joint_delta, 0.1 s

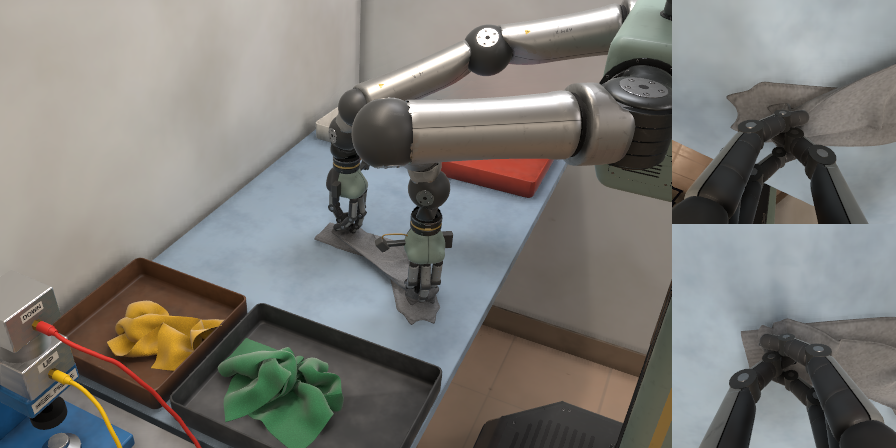R joints 83 -20 -130 30 -63 28 -31, 625 53 34, 0 -1 -100, -100 0 0, 0, tips 0 5 142, 23 -15 138, 0 17 152, -23 -13 140. L joints 93 37 -126 121 -59 -15 -68, 386 186 34, 0 0 -100, 54 -84 0, 0, tips 0 -7 141, 23 16 138, 0 -19 152, -23 16 138. Torso joints 778. Base. Camera 18 1227 933, 39 -73 -56, -88 -47 0

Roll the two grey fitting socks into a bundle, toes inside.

R526538549573485456511501t500520483i500501501m500464483r500497498 L515492513513483515524500t500482484i500500500m500535484r500500500 B500500500
